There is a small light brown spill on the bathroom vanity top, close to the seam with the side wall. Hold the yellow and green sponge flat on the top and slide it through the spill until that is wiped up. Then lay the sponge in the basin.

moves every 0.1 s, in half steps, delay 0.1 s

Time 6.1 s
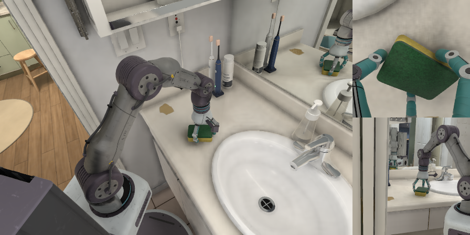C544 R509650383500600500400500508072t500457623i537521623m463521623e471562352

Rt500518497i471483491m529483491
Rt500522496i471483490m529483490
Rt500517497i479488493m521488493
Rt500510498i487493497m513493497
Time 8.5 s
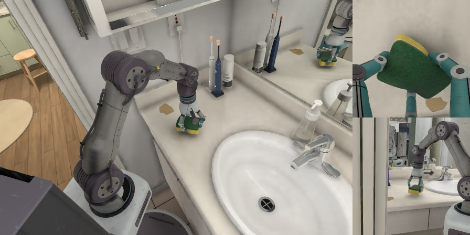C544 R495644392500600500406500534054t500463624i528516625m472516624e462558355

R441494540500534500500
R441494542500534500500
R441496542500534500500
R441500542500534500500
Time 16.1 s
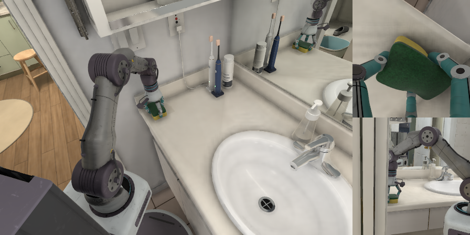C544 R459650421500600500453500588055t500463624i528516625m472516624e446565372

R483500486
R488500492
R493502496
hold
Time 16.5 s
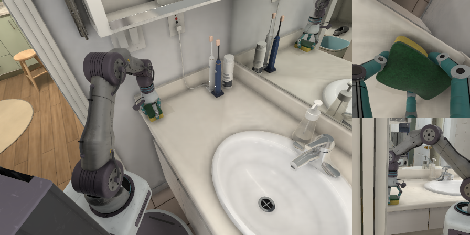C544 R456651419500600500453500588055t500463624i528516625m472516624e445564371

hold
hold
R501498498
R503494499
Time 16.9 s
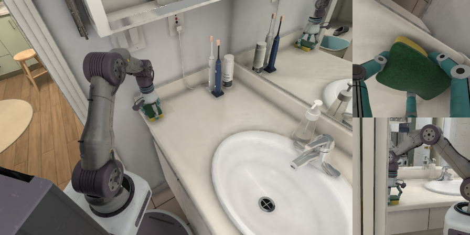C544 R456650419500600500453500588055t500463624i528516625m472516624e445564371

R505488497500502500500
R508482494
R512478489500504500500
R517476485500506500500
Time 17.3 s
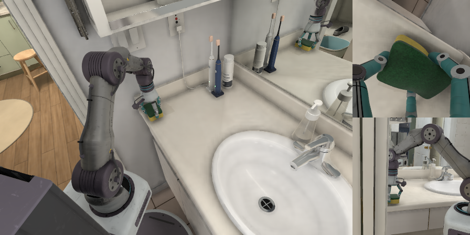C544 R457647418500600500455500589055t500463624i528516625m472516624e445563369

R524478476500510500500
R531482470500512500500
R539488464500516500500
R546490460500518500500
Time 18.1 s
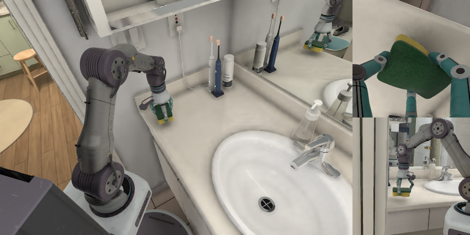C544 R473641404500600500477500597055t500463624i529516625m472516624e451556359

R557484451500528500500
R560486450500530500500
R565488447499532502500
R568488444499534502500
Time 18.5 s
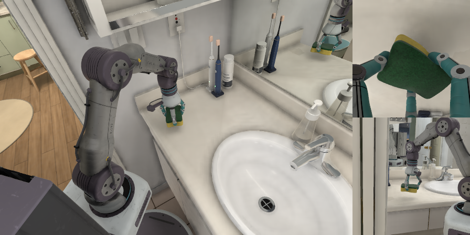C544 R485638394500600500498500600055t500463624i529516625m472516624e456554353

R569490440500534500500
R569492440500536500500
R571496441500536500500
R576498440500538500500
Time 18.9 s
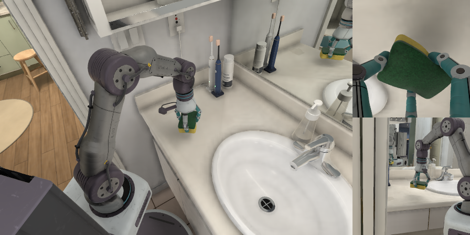C544 R499636382500600500522500597055t500463624i529516625m472516624e461554347

R576498438500538500500
R574496439500538500500
R574500439500538500500
R574502437501538498500
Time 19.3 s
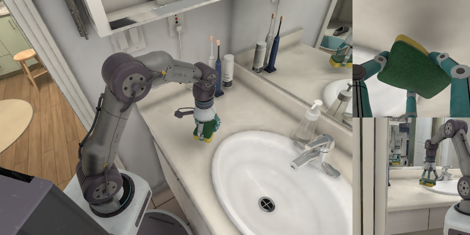C544 R514636369500600500547500588055t500463624i529516625m472516624e469556343

R573506435501538498500
R569508434500538500500
R567514435500536500500
R564520436500534500500
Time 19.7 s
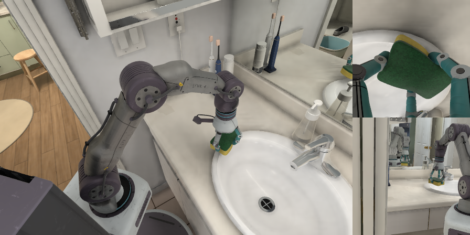C544 R528638356499600500569501572055t500463624i529516625m472516624e478561338

R560524437501530498500
R552528441501528498500
R548536448501524498500
R546546454500520500500
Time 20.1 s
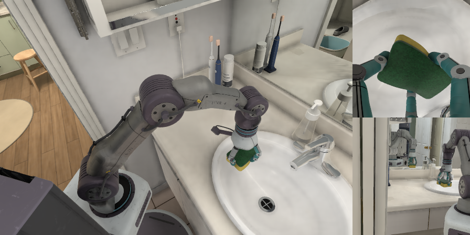C544 R539644344500600500582500557055t500463624i529516625m472516624e487568333

R540552460500516500500
R532554466501514498500
R525556474501510498500
R521560479501506498500
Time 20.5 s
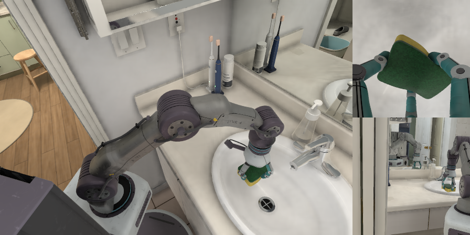C544 R546655336500600500587500549055t500463624i529516625m472516624e494576329

R515560486501504498500
R511556487
R505550491500502500500
R501546496
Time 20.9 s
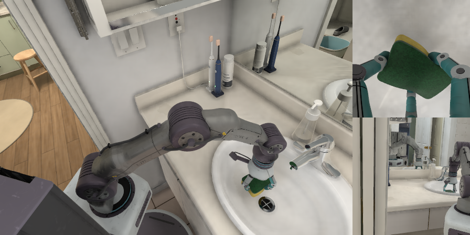C544 R549666334500600500588500547055t500463624i529516625m472516624e498584328

R500542500
R500536500
R501530498
R499524497
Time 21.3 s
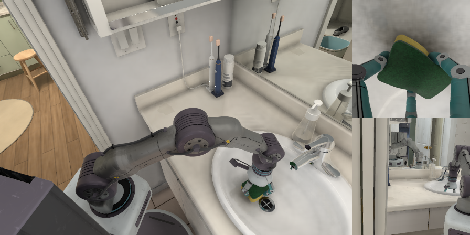C544 R549674333500600500588500547055t500463624i529516625m472516624e500588328

R498518499
R497510501
hold
hold
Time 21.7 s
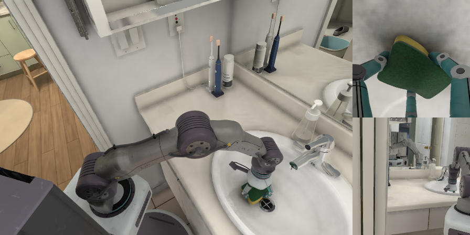C544 R549677333500600500588500547055t500463624i529516625m472516624e501589328

R500500500
hold
hold
Rt500503500m506497499
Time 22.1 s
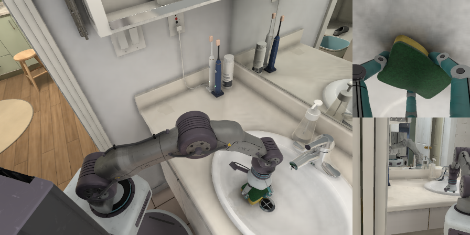C544 R549677333500600500588500547055t500463624i529516625m472516624e501590328

Rt500497500i500500499m499500500
Rt500487500i512507500m487507500
Rt500481500i520512499m480512499
Rt500482499i519511498m481511498
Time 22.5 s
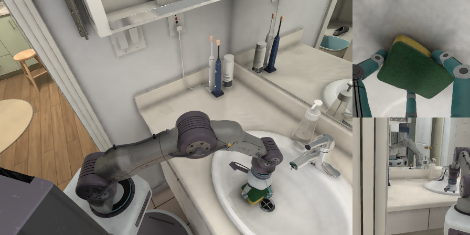C544 R549677333500600500588500547077t500452624i538522625m462522625e501590328

Rt500490499i514508498
Ri506503498m494503498
Ri501501500m499501500
hold
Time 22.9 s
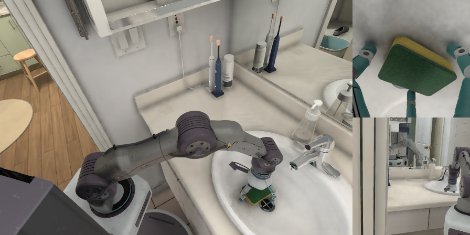C544 R549677333500600500588500547103t500442623i551529623m449529623e501590328

hold
hold
hold
hold
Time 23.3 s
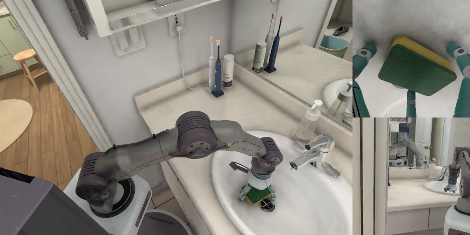C544 R549677333500600500588500547102t500442623i550529623m450529623e501590328

hold
R497498501
R495498503
hold
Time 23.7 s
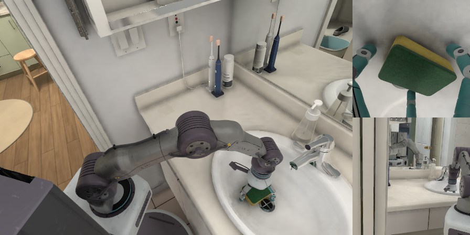C544 R549677333500600500588500547102t500442623i550529623m450529624e501589328

hold
hold
R500494500t500489500i509505500m491505500
R500486500
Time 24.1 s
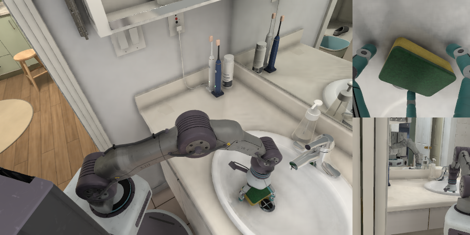C544 R549677333500600500588500547106t500440623i552530624m448530624e501589328

R500476500
R500466500
R497456501
R495450503
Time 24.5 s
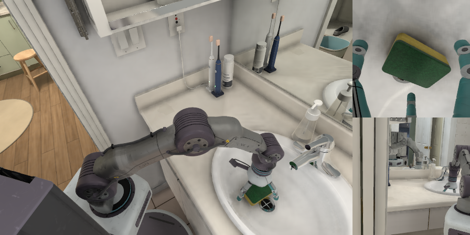C544 R549670333500600500588500547119t500431623i559534623m441534623e499585328

R491444503
R488438505
R486432504
R484430503
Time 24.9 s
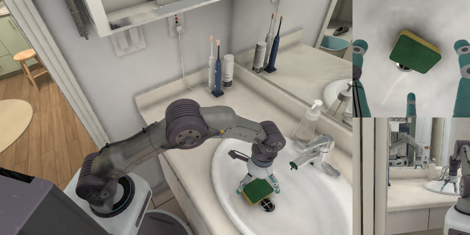C544 R547658334500600500588500547119t500431623i559534623m441534623e495578328

R480426504
R475424507
R470426507
R468430509
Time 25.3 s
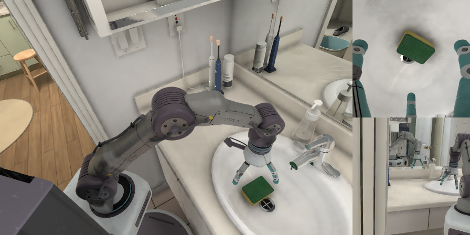C544 R542643335500600500588500547119t500431623i559534623m441534623e488569328

R467436511
R469442511
R474452511
R477462507
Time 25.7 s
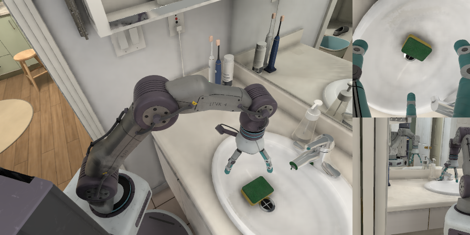C544 R536631337500600500588500547119t500431623i559534623m441534623e481562329

R482474505
R488482505
R495492503
hold
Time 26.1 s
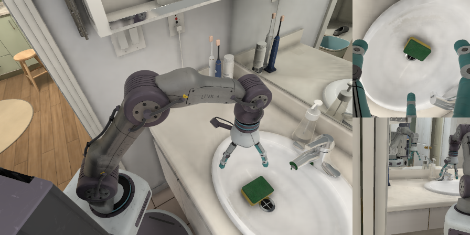C544 R534627338500600500588500547119t500431623i559534623m441534623e478560329

hold
hold
hold
hold
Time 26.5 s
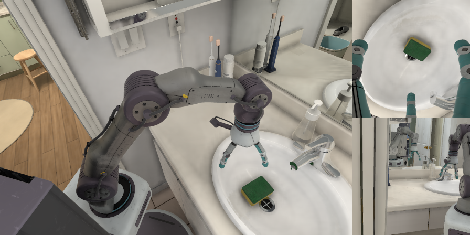C544 R534627338500600500588500547119t500431623i559534623m441534623e478560329

hold
hold
hold
hold
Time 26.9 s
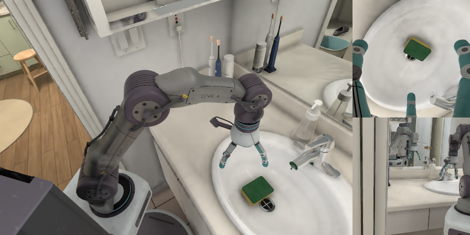C544 R534627338500600500588500547119t500431623i559534623m441534623e478560329

hold
hold
hold
hold
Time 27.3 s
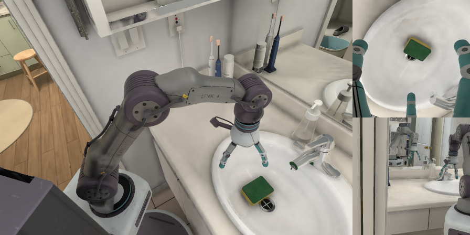C544 R534627338500600500588500547119t500431623i559534623m441534623e478560329

hold
hold
hold
hold
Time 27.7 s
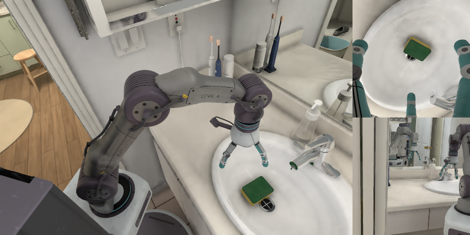C544 R534627338500600500588500547119t500431623i559534623m441534623e478560329

done
